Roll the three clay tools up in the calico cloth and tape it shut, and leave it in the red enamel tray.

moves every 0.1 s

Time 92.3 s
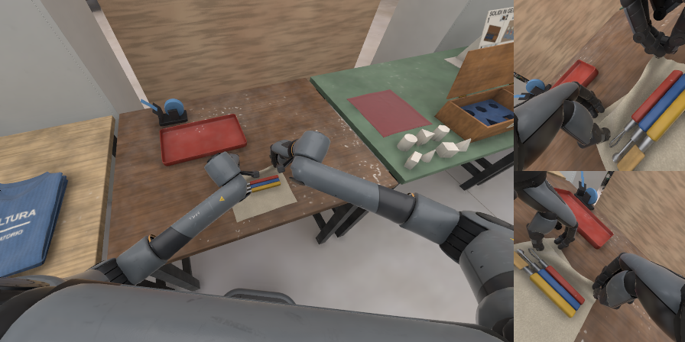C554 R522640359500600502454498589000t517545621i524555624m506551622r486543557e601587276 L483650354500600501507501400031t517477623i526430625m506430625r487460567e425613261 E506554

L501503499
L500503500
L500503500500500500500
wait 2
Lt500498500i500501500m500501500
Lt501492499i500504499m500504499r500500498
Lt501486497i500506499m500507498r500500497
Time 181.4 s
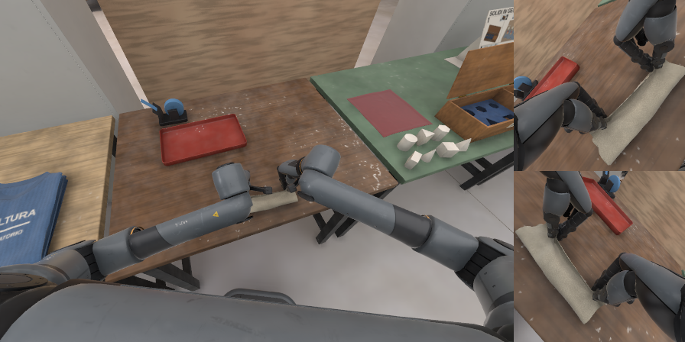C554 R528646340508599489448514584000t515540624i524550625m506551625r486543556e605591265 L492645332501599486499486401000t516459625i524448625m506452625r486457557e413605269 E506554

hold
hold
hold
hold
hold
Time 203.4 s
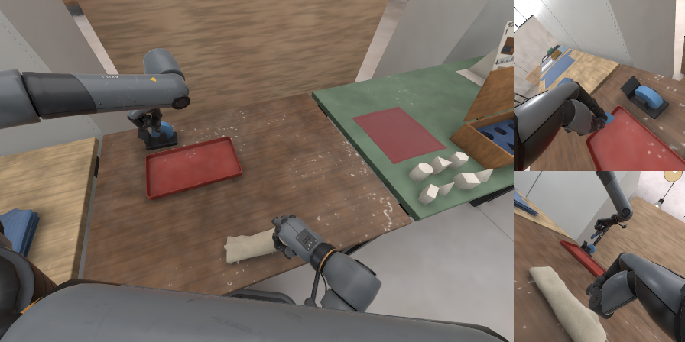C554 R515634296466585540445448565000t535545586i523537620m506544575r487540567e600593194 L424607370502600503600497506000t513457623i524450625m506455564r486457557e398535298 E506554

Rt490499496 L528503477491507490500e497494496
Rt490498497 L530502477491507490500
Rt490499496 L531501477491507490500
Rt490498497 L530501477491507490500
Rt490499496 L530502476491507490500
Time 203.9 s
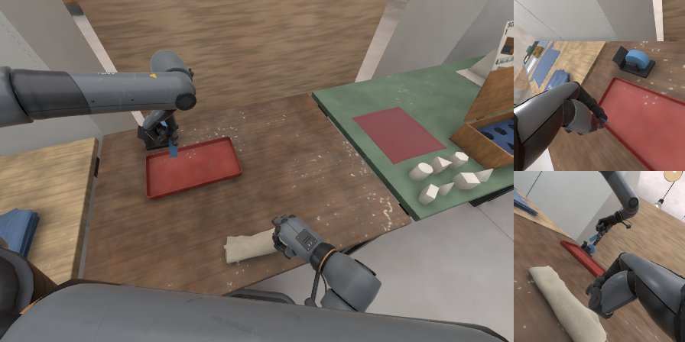C554 R515634296466585540445448565000t535545586i523537620m506544575r487540567e600594193 L441608357520597485598479495000t513456623i524449625m506455564r486457557e397533297 E506554

Rt490498497 L532504476491507490500
Rt490499496 L533505476491508490500
Rt490498497 L532506477491508490500
Rt490499496 L531507477491507490500e504501504
Rt490498497 L529508477491507490500
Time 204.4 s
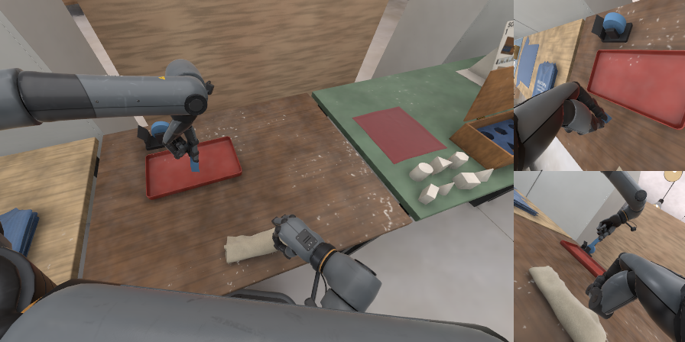C554 R515634296466585540445448565000t535545586i523537619m506544575r487540567e600593193 L459611343534588466591460486000t513456623i524449625m506455564r486457557e398534298 E506554

Rt490499496 L529508476491508490500
Rt490498497 L531510476491507490500
Rt490499496 L532512476491507490500
Rt490498497 L531513478491507490500
Rt490499496 L530513480492507490500
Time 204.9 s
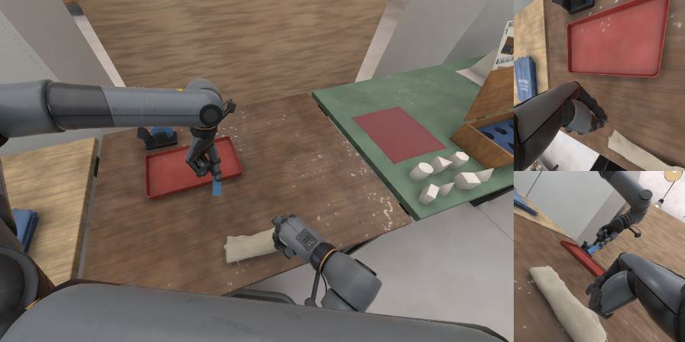C554 R515634296466585540445448565000t535545586i523537619m506544575r487540567e600593194 L476616329542574447579442483000t513455623i524449625m506455563r486457557e401539302 E506554

Rt490498497 L528513481492507491500
Rt490499496 L526513480492506491500
Rt490498497 L525514480494505492500
Rt490499496 L524515480495504494500
Rt490498497 L523515481
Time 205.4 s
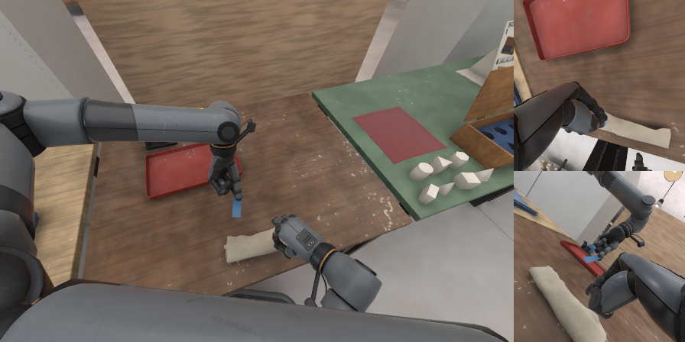C554 R515634296466585540445448565000t535545586i523537619m506544575r487540567e600593194 L490624318545560434569430483000t513455623i524449625m506455563r486457557e407547306 E506554

Rt490499496 L521514482
Rt490498497 L519514483
Rt490499496 L517515484
Rt490498497 L514517486
Rt490499496 L510515488
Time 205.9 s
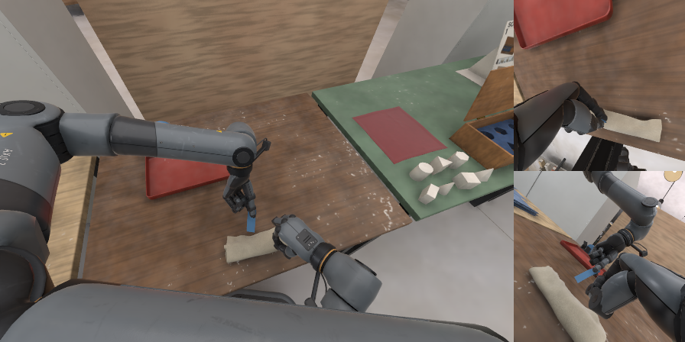C554 R515634296466585540445448565000t535545586i523537619m506544575r487540567e600593194 L500632310545560434569430483000t513455623i524450625m506455563r486457557e413554309 E506554

Rt490498497 L505509494
Rt490499496
Rt490498497
Rt490499496
Rt490498497 Lt506488496i499515494
Rt490499496 Lt505491497i499513495
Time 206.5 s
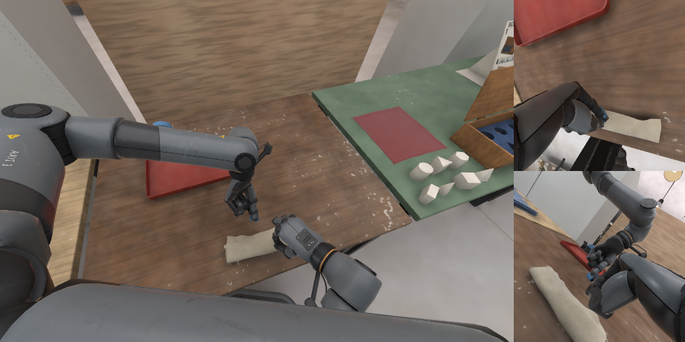C554 R515634296466585540445448565000t535545586i523537619m506544575r487540567e600593194 L500633309546560435569430483000t513455623i524450625m506455563r486457557e414555310 E506554

Rt490498497 Lt505493498i499511496
Rt490499496 Lt505493498i499509496
Rt490498497 Lt505494498i499508497
Rt490499496 Lt505494499i499507498m500500501r500501501
Rt490498497 Lt505494499m500500502r500501502
Rt490499496 Lt505495499
Li499506498m500501503r500501502
hold
Lr500500502
Lm500500501r500500501
Lm500500501r500500501
hold
Lm500500501
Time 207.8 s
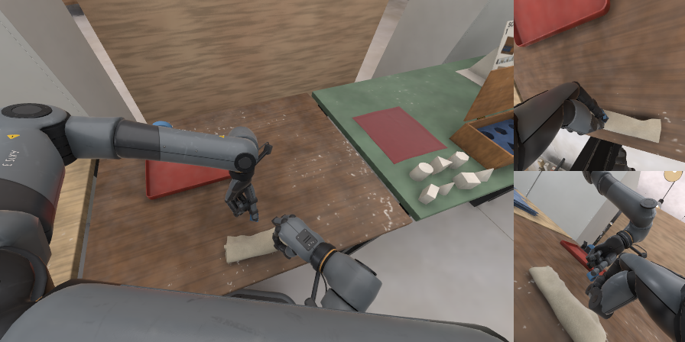C554 R515634296466585540445448565000t535545586i523537619m506544575r487540567e600593194 L500633309546560435569430483000t512457623i524451625m506456568r487459560e414555310 E506554

hold
Lr500500501
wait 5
Li499505498
hold
hold
Lt505495499
hold
hold
hold
Lt505496499m500500501
Lt505502500i500498500m500500502r500501502
Lt505511500i501488501m500500505r500501504
Lt505516500i502483501m500500506r500501505
Lt505516500i502482500
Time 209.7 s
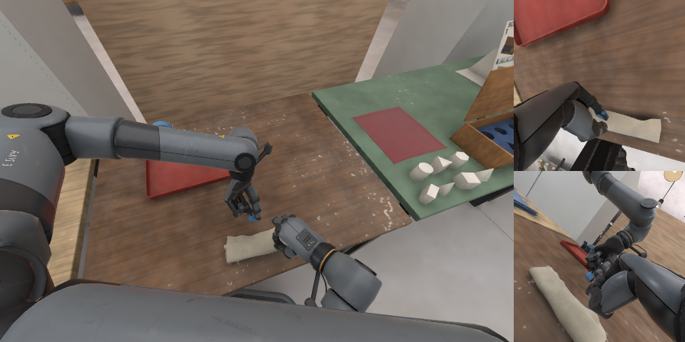C554 R515634296466585540445448565000t535545586i523537619m506544575r487540567e600593194 L500633309546560435569430483004t517468623i525440625m506456574r487460565e414555310 E506554

Lt501509500i501486498
Li501491498
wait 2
Li500500501
Li500502501
Lt500499500i500503501
Li500504501
Li500503501
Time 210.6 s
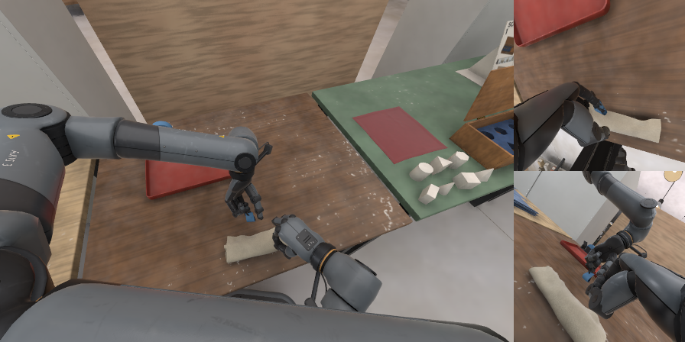C554 R515634296466585540445448565000t535545586i523537619m506544575r487540567e600593194 L500633309546560435569430483013t517473623i525431625m506456575r487460566e414555310 E506554

Li500503500
Li500503500
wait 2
R502498501497500503500 L499497500
R505496502493500506500 L499494501
R506495503491500507500 L500492502
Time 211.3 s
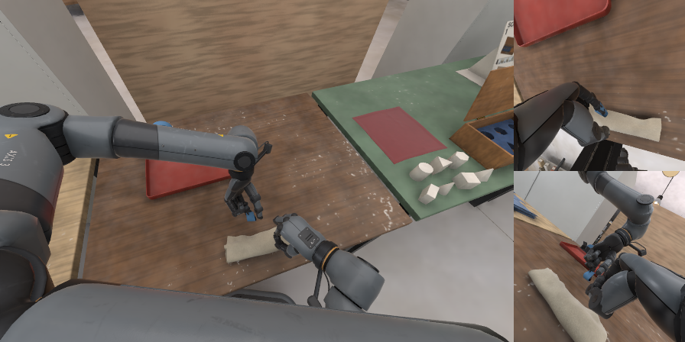C554 R516633296462586536447449567000t535545586i523537619m506544575r487540567e603592196 L500632309546560435569430483012t517473623i525435625m506456575r487460566e413555310 E506554

R507494502491500507500 L500491503
R507494502491500508500 L499490503
R505493502490500509500 L499489503
R505493503490499509500 L499489504i500499500
R506494504489499509500 L499490504
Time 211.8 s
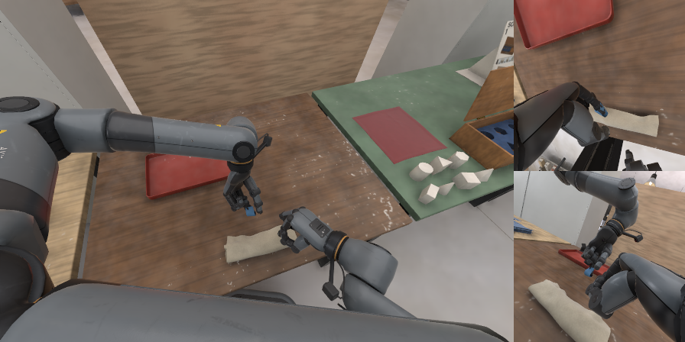C554 R518629297449584520454454576000t535545586i523537619m506544575r487540567e614586205 L500627311546561435569430483012t517473623i525435625m506456575r487460566e413552310 E506554

R506494505489500510500 L499490503
R504493504489500510500 L499490503
R503492503488500510500 L499490503
R503492504488500510500 L499490504
R503493506488499510500 L499490504
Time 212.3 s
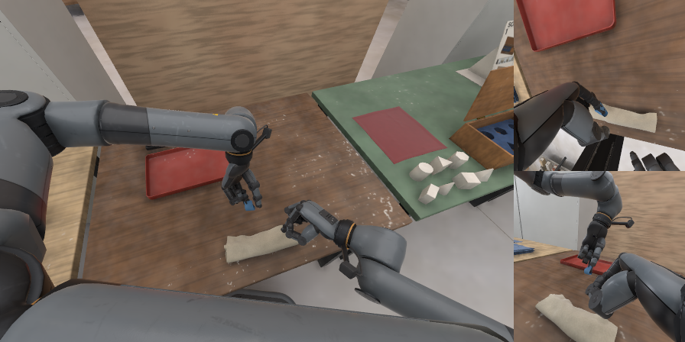C554 R520625299433575502462464585000t535545586i523537619m506544575r487540567e623576217 L499621313546561435569430483012t517473623i525434625m506456575r487460566e412549310 E506554

R503493507488499510500 L499490503
R502493507488500510500 L499491502
R500494506488500510500 L500492502
R499495506488500510500 L500495501
R499495507488500510500
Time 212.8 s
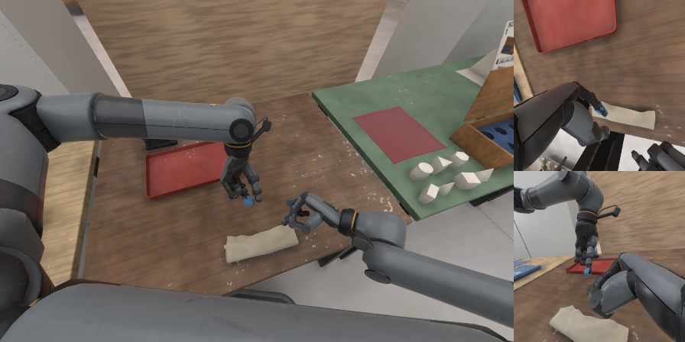C554 R520621301420559486467477592000t535545586i523537619m506544575r487540567e629564233 L499617314546561435569430483012t517473623i525434625m506456575r487460566e411547309 E506554

R498495507489500510500
R497495507489500509500
R496496505489499509500
R496497504490499509500
R495497504491500508500
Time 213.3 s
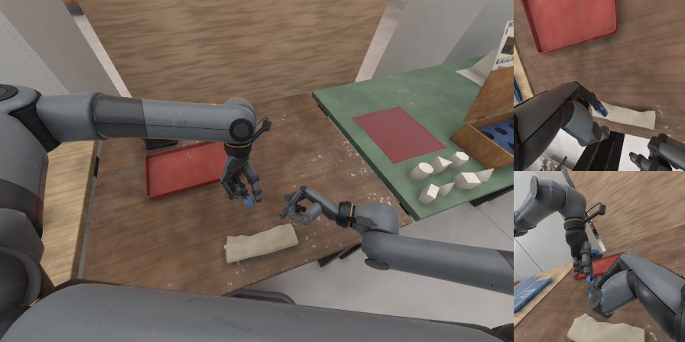C554 R518618304411539475470491595000t535545586i523537619m506544575r487540567e629557247 L499617314546560435569430483012t517473623i525434625m506456575r487460566e411547309 E506554

R496498505491500507500
R496498504491500507500
R496498504493500507500
R498499502496500504500
hold
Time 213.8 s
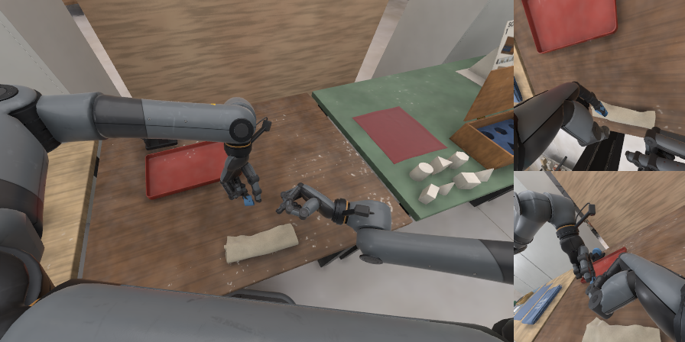C554 R516616306408525471470501595000t535545586i523537619m506544575r487540567e627558252 L499617314546560435569430483012t517473623i525434625m506456575r487460566e411547309 E506554

hold
Rt493498498 Li500500499
Rt499505500i502526508m500500505r500500501
Rt511519503i505559507m500511531r500499515
Rt521534501i509588492m500554550r499526547
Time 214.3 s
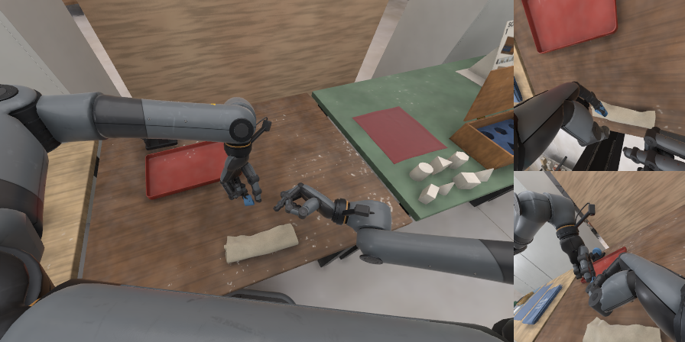C554 R516616306408525471470501595000t537550587i524558627m506544583r487539570e627558252 L499617314546560435569430483012t517473623i525434624m506456575r487460566e411547309 E506554

Rt524543494i509582472m500598528r494576547
Rt514541485i506551472m500598496r492598519 Li500500501
Rt502528486m500562476r493578490
Rt494514492i501507493m500514491
Rt496502501i500499501m500492506r499510492
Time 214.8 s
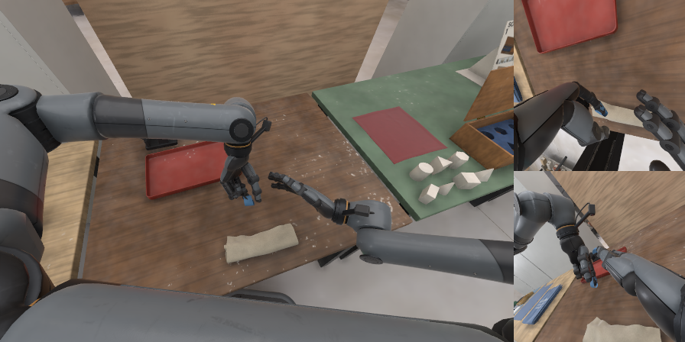C554 R516616306408525471470501595027t560601576i533640600m506650605r479637604e627558252 L499617314546560435569430483012t517473623i525434625m506456575r487460566e411547309 E506554

Rt496492510i499488510m500451522r502480512
Rt491484515i498481515m500407499r507425511
Rt481479516i497478516m500406459r508400475
Rt481484510i498485510m500438443r506424447
Rt487489506r502469444
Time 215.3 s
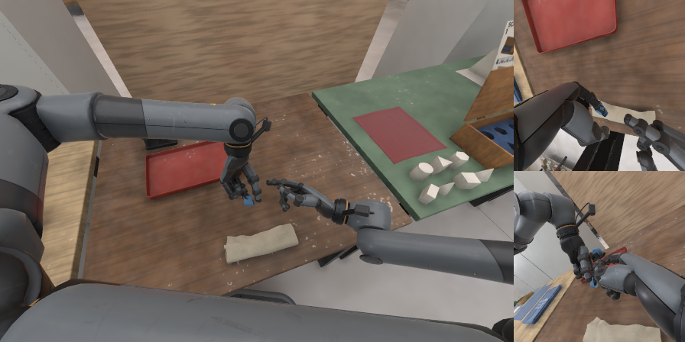C554 R516616306408525471470501595000t543583593i530618617m506542584r487541588e627558252 L499617314546560435569430483012t517473623i525434625m506456575r487460566e411547309 E506554

Rt495495501i499492504m500498485
Rt497498500m500500493
Rt497499499m500501495 Lt499504500
Rt498499501
Rt499499500 Lt499505501
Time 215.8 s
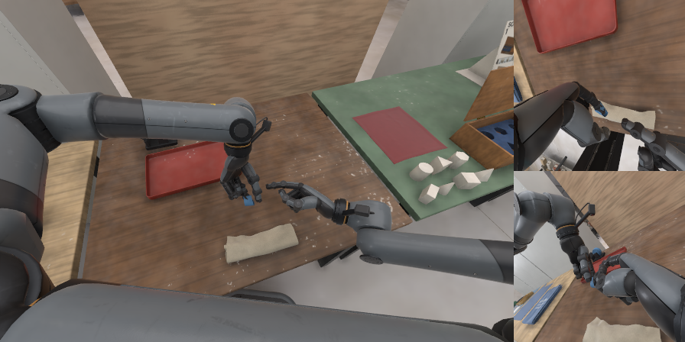C554 R516616306408525471470501595000t535577594i530610621m506540565r487538559e627558252 L499617314546560435569430483014t517476623i525434625m506456575r487460566e411547309 E506554

Lt499505501
Lt499506500
Lt499506500
Lt499506500
Lt499506500
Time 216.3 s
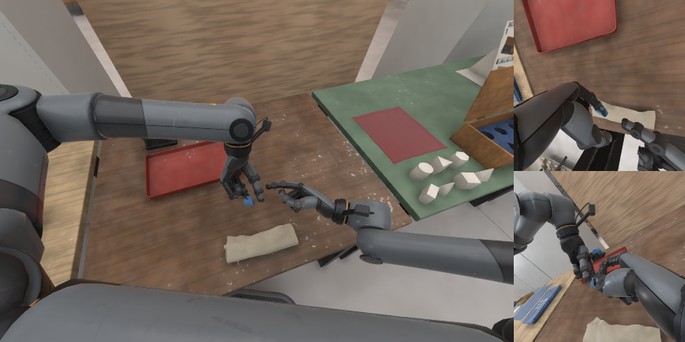C554 R516616306408525471470501595000t535577594i530610621m506541565r487538559e627558252 L499617314546560435569430483023t515485624i525434625m506456575r487460566e411547309 E506554

Lt499505500
Lt499504500
Lt499503500
hold
Lt500502500
Lt500502500
R497503501 Lt500502500
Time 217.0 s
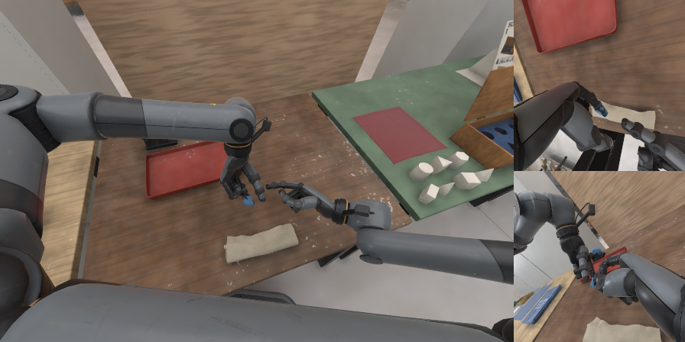C554 R516617306408525471470501595000t535577594i530610621m506541565r487538559e627558252 L499617314546560435569430483029t514491624i525434625m506456575r487460566e411547309 E506554

R493506501
R490509498 Lt500502500
R489511495
R489510493
R490507494
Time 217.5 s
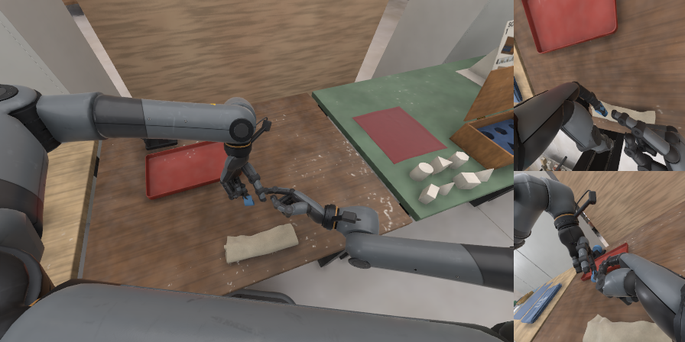C554 R510622304408525471470501595000t535577594i530610621m506541565r487538559e626565253 L499617314546560435569430483031t514492624i525434625m506456575r487460566e411547309 E506554

R493505497 Lt500501500
R495503499
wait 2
R500500500 Lt500501500
hold
Lt499503500
Lt499503500
Lt499506499
Lt499506499
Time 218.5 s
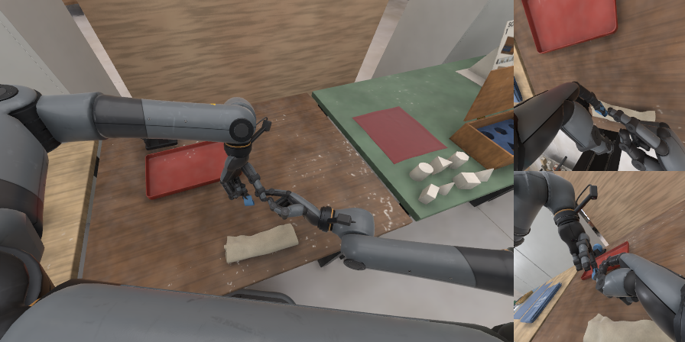C554 R509623304408525471470501595000t535577594i530610621m506541565r487538559e625568252 L499617314546560435569430483035t513496624i525434625m506456575r487460566e411547309 E506554

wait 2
Lt500502500
hold
Lt500502500
Lt500502500
Lt499503500
Lt499503499
Lt499504499
R499500500 Lt499505499
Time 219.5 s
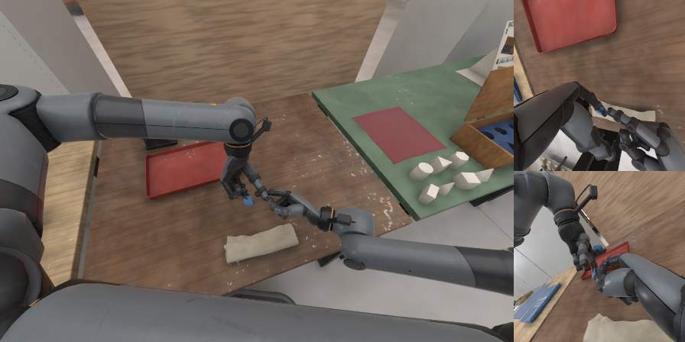C554 R509623304408525471470501595000t535577594i530610621m506541565r487538559e625568252 L499617314546560435569430483045t511506623i525434625m506456575r487460566e411547309 E506554

R497500500 Lt500503499
R494499499 Lt500503499
R493499499 Lt500505498
R494499499 Lt500502499
R496499498
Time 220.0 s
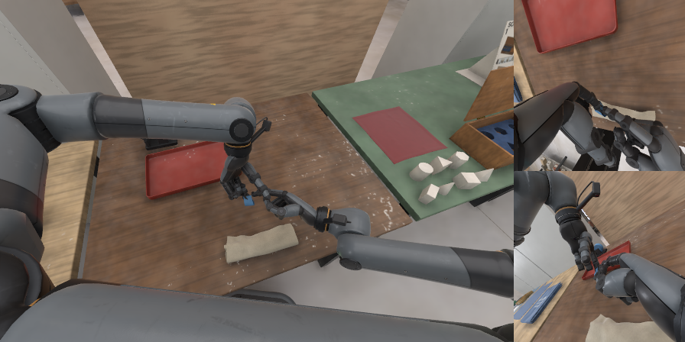C554 R506622304408525471470501595000t535577594i530610621m506541565r487538559e624571252 L499617314546560435569430483051t511512621i525434625m506456575r487460566e411547309 E506554

R497498497 Lt499500500
R497498496 Lt500500501
R496497496
R496497495 Lt500502500
R496497495 Lt499505498
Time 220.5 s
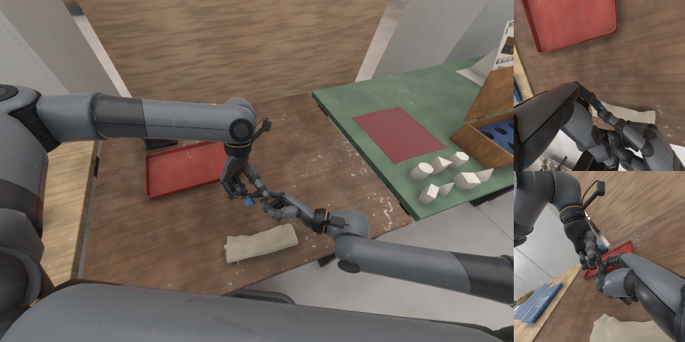C554 R504621302408525471470501595000t535577594i530610621m506541565r487538559e624573249 L499617314546560435569430483051t511512621i525433625m506456575r487460566e411547309 E506554

hold
Lt500503499
Lt500502499
hold
hold
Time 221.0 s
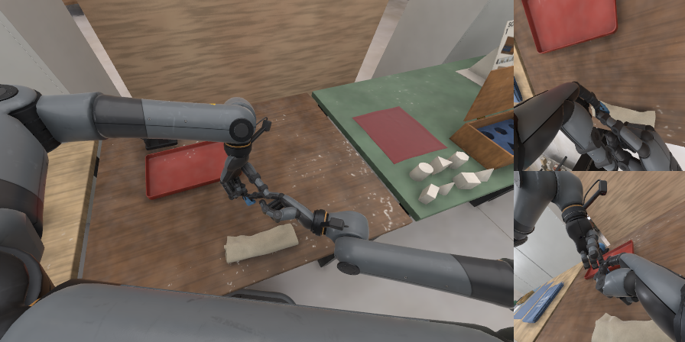C554 R503621301408525471470501595000t535577594i530610621m506541565r487538559e624573248 L499617314546560435569430483056t510517619i525434625m506456575r487460566e411547309 E506554

R498500498
R496501496
R496501494
R498500493
R499499493
